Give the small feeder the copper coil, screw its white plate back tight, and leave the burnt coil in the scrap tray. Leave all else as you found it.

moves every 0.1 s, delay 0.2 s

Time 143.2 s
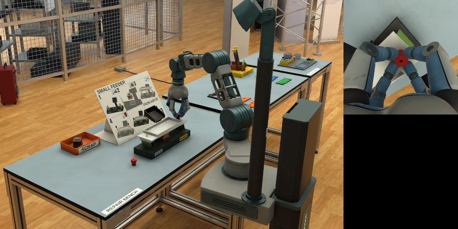C522 R507717776500600499586499449023t500480656i522500657m500521657r480500657e547632720

R501500500500442500500m500509500e506504501
R500500500500441500500t500495501m500505501
R500500500500441501500i502500500m500502500
R500500500500441501500
R500500500500441500500r500500501
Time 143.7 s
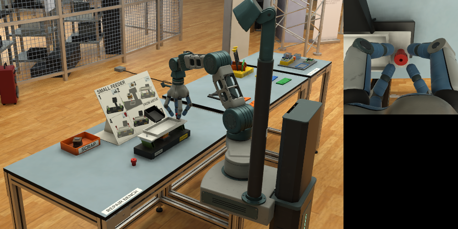C522 R507716776501600500593499537042t500470657i531500657m500531657r470500657e549633720

R500500501500441500500
R499500500500440500500e504505502
R500500500500440500500
R501499500500441500500
R500500500500441500500
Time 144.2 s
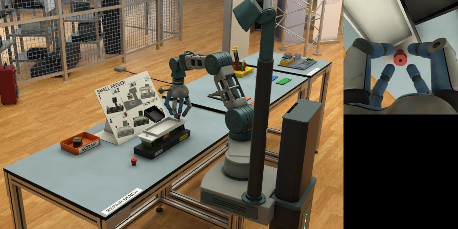C522 R506716776500600500510500599042t500470657i531500657m500531657r469500658e551635721

R499500500500441500500
R500500500500441500500
R501500500500441500500e503505503
R500500499500441500500
R500500500500441500500
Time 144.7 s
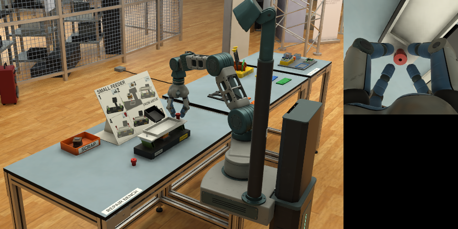C522 R507716776499600500417500556042t500470657i531500657m500531657r469500658e552636722

R500500500501440500500
R500500500501440500500
R500500499500441500500e502505501
R500500500500441499500
R500500500500441500500
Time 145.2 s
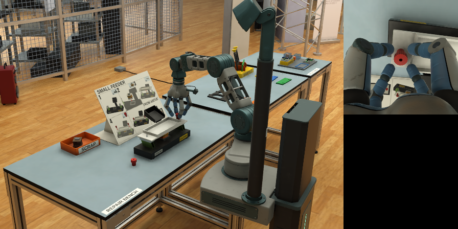C522 R507716776499600500412499452042t500470657i531500657m500531657r469500658e553638722

R499499500500441500500
R500500500500441500500
R500500500500440500500
R500500500500444500500e503505499
R500500500501465500500
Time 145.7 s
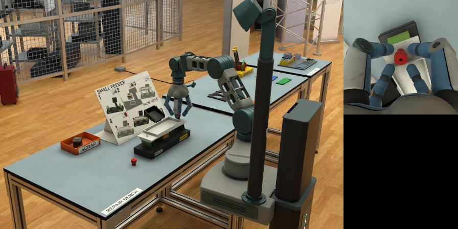C522 R507716776500600499502499400042t500470657i531500657m500531657r469500658e553639722

R500500500500487500500
hold
hold
hold
Rt500512500i489500500m500489500r513500499
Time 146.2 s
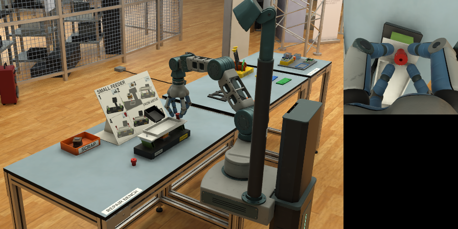C522 R507716776501600499543499410042t500470657i531500657m500531657r469500658e553640723

R500501500500502500500
R500502500500504500500t500511500i488500500m500489500r512500500
R500501500500509500500t500503500i495500500m500495500r505500500
R500501499500528500500t500508496i489500495m500489495r511500495
R500502500500548500500t500523486i467500479m500467479r533500478
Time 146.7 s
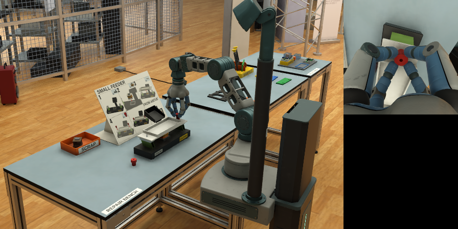C522 R507716776500600499537499407023t500480658i522500658m500522658r479500659e553640723

R500501500500558500500t500534475i453500460m500454461r547500459
R500500499500560500500t500532477i455500462m500455462r545500461
R500500499500560500500t500533476i453500459m500453459r547500458e500499499
R500500499500560500500t500536473i450500453m500450453r550500452
R500500499500560500500t500537471i449500450m500449450r551500449
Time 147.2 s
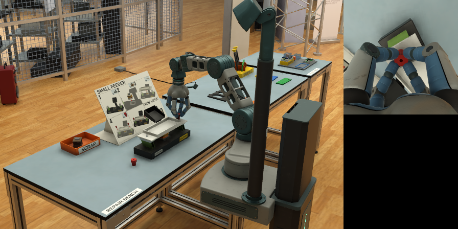C522 R507716776500600500442499418019t500482656i520500657m500519657r482500657e553638722

R500500499500560500500t500538470i449500449m500449449r551500448
R500499499500560500500
R499499499500560500500e499499500
R499499499499560500500
R499499499499560500500
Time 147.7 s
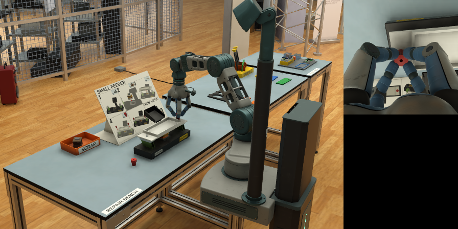C522 R507716776500600500401499514018t500482656i519500657m500519657r482500657e553637721

R499499500500559500500
R499499500500559500500
R499499500500560500500
R499499500500560500500e498500500
R499499500500560500500
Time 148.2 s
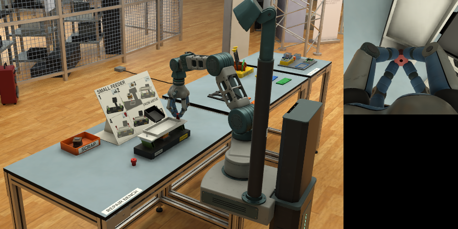C522 R507717776500600500467500594018t500482656i519500657m500519657r482500657e551635721

R499499500500560500500
R499499500500560500500
R499499501500560501500t500537471r551500447
R500499501500560501500
R500499501500560500500e499499500
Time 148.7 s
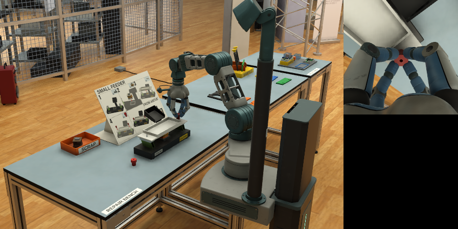C522 R507717776500600500569500572018t500482656i519500657m500519657r482500657e550634721

R500499500500560500500
R500499500501560500500
R500499500500560500500
R500499500500556500500
R500499500500535500500
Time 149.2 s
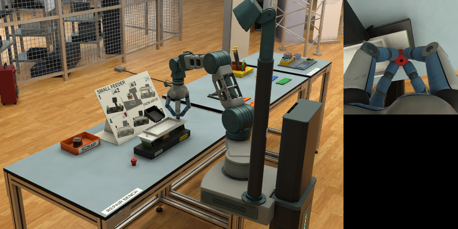C522 R507717776500600500596500471018t500482656i519500657m500519657r482500657e548632720

R500499500500513500500
Rt500535474i450500452m500450452r550500451
Rt500531479i454500461m500455461r546500460
Rt500527483i459500468m500459468r541500467
hold
hold
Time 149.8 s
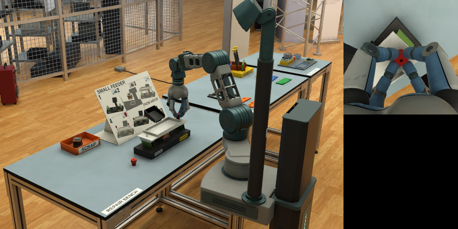C522 R507717776500600499583499443019t500482656i520500657m500520657r482500657e547632720

R501498500
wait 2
Rt500515493i477500487m500477487r524500486
R501498500500498500500t500501500i501500500m500501500r501500500
R500497500500494500500t500498500i502500500m500502500r498500500e504501500
R500498500500487500500t500496500i504500500m500504500r496500500
R501499500500469500500t500491499i508500499m500508499r490500499
R500500499500452500500t500489500i508500500m500509500r489500499
R500500499500443500500t500493500m500506500r492500499
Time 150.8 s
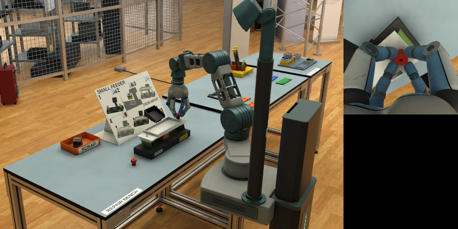C522 R507716776500600500590500456027t500478657i523500657m500523657r477500658e548632720

R500500500500441500500r497500501
R500500500500440500500e505504502
R499500500500440500500
R500500500500441500500
R500500500500441500500
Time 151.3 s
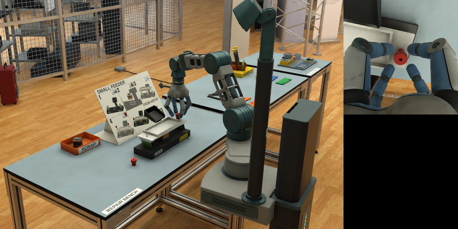C522 R507716776501600500583499556042t500469657i530500657m500530657r469500658e550634721

R500500500500440500500r501500499
R500500500499440500500e504505502
R500500500499441500500
R500500500500441500500
R500500500500441500500
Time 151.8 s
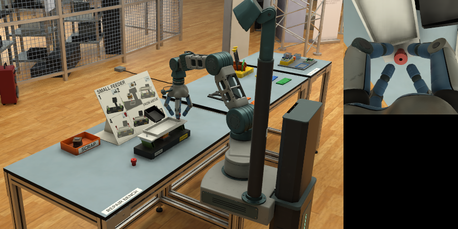C522 R507716776500600500488500599042t500469657i530500657m500530657r470500657e551635721

R500500499500441500500
R500500500500441500500e503505501
R500499500500441500500
R500500500500441500500
R499500500500441500500
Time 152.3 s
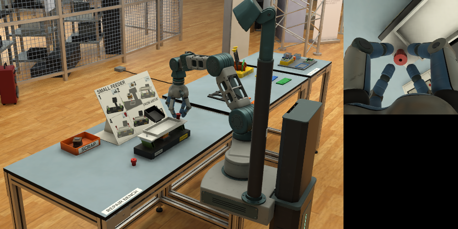C522 R507716776500600500407500536042t500469657i530500657m500530657r470500657e552637722

R500500500500440500500
R500500500500440500500
R500500500501441500500e502505501
R500500500501441500500
R501500499500441500500
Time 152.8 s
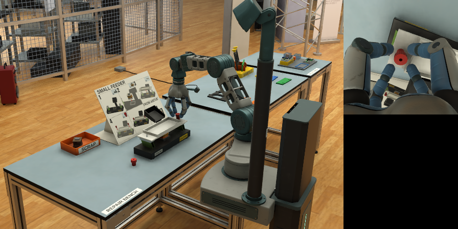C522 R507716776500600499425499434042t500469657i530500657m500530657r470500657e553638722

R500500500500441500500
R499500500500441500500
R500500500500444500500
R500500500500464500500e501503500
hold
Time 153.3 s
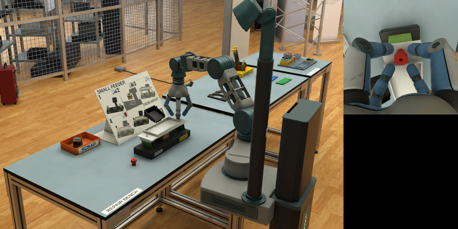C522 R507716776500600499523499403042t500469657i530500657m500530657r470500657e553639722

hold
hold
hold
hold
Rt500505500i495500500m500495500r505500500
R500501500500501500500t500511500i489500500m500489500r511500500
